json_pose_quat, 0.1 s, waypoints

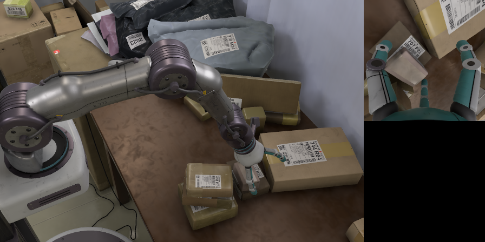R 559 -143 80, 40 -12 -91, 20 -96 21, 119, tips 0 -67 123, 58 33 123, -58 33 123. Camera 91 -609 993, 30 58 -75, 89 -45 0
{"arm": {"position": [0.559, -0.143, 0.080], "rotation": [0.084, 0.969, 0.118, 0.198], "gripper": 0.119, "thumb": [0.000, -0.067, 0.123], "index": [0.058, 0.033, 0.123], "middle": [-0.058, 0.033, 0.123]}}

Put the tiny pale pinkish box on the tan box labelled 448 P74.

{"arm": {"position": [0.559, -0.143, 0.076], "rotation": [0.087, 0.969, 0.118, 0.201], "thumb": [0.000, -0.068, 0.123], "middle": [-0.058, 0.034, 0.123]}}
